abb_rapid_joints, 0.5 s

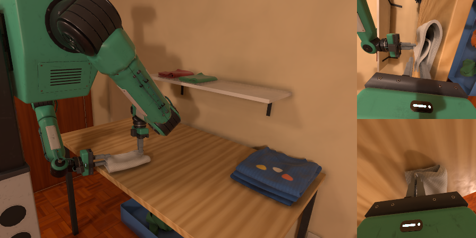R joints 42 -2 -79 67 43 -90 81, 470 90 38, -9 -13 -99, -22 -96 15, 4. L joints 15 33 -107 91 -82 -87 34, 302 122 35, 97 -22 -6, -6 1 -100, 18. Torso joints 808. Base. Camera -214 -808 584, 69 65 -32, 69 -72 4
T_ROB_R: MoveAbsJ [41.8,-1.9,-78.9,67.4,43.1,-90.4,81.1], vmax, fine, tool0;
T_ROB_R: g_MoveTo 3.7;
T_ROB_L: MoveAbsJ [14.9,33.5,-107.4,91.3,-82.2,-86.9,34.4], vmax, fine, tool0;
T_ROB_L: g_MoveTo 17.9;
Set_torso [808.1];
Set_base [0.0,0.0,0.0];

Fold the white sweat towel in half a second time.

T_ROB_R: MoveAbsJ [41.8,-1.9,-78.9,67.4,43.1,-90.3,81.1], vmax, fine, tool0;
T_ROB_R: g_MoveTo 1.8;
T_ROB_L: MoveAbsJ [15.4,35.5,-107.2,91.8,-82.4,-86.2,35.8], vmax, fine, tool0;
